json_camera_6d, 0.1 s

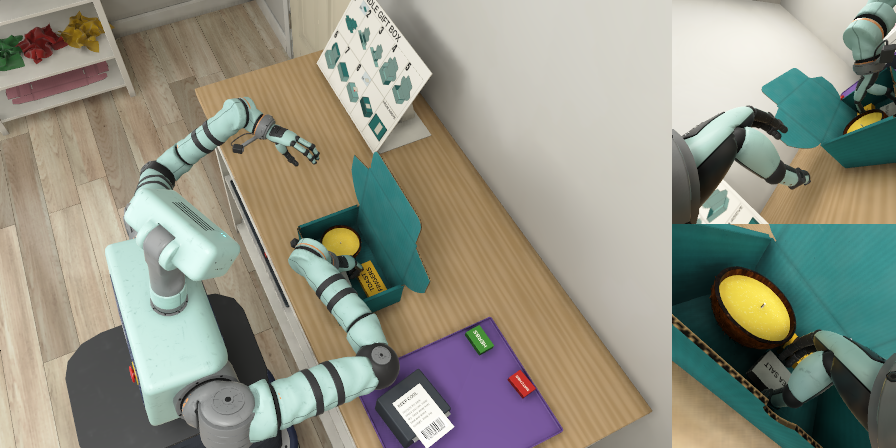R 14 134 1501, -5 55 83, 91 -32 27, 47, tips 13 9 104, 18 70 105, 3 67 104. L -80 -160 1508, 57 65 50, -69 5 72, 60, tips 12 -3 104, 18 -76 105, 3 -76 105. Base. Camera 2202, 1 -54 -84
{"right": {"position": [0.014, 0.134, 1.501], "rotation": [-0.411, -0.769, 0.490, 0.910, -0.317, 0.266], "gripper": 0.047, "thumb": [0.013, 0.009, 0.104], "index": [0.018, 0.070, 0.105], "middle": [0.003, 0.067, 0.104]}, "left": {"position": [-0.080, -0.160, 1.508], "rotation": [-0.443, 0.756, -0.481, -0.690, 0.054, 0.722], "gripper": 0.060, "thumb": [0.012, -0.003, 0.104], "index": [0.018, -0.076, 0.105], "middle": [0.003, -0.076, 0.105]}, "base": [0.000, 0.000, 0.000]}

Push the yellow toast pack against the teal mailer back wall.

{"right": {"position": [0.015, 0.137, 1.505], "rotation": [-0.411, -0.770, 0.488, 0.909, -0.306, 0.283], "gripper": 0.052, "thumb": [0.013, 0.010, 0.104], "index": [0.018, 0.070, 0.106], "middle": [0.004, 0.078, 0.106]}, "left": {"position": [-0.079, -0.160, 1.509], "rotation": [-0.443, 0.757, -0.481, -0.691, 0.054, 0.721], "gripper": 0.060, "thumb": [0.013, -0.003, 0.104], "index": [0.018, -0.076, 0.105], "middle": [0.003, -0.076, 0.105]}, "base": [0.000, 0.000, 0.000]}
